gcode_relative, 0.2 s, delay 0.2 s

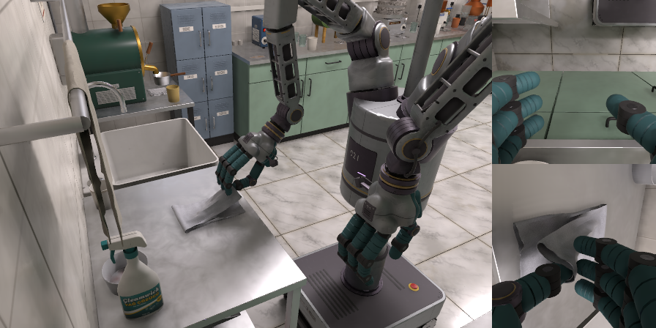R 641 -138 956, 70 0 -71, 71 1 70, 0, tips 0 -15 230, 37 12 233, 0 14 234, -37 13 234. L 448 405 1007, 0 0 -100, -100 0 0, 95, tips 0 63 232, 37 -61 234, 0 -60 235, -37 -60 235. Camera 1034 856 1695, -36 -78 -52, -91 42 0

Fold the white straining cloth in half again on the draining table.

T1 G91 G1 X0.0 Y0.2 Z0.0 A0.0 B0.0 C0.0 S0.0
T2 G91 G1 X-0.1 Y0.1 Z0.0 A0.0 B0.0 C0.0 S96.0
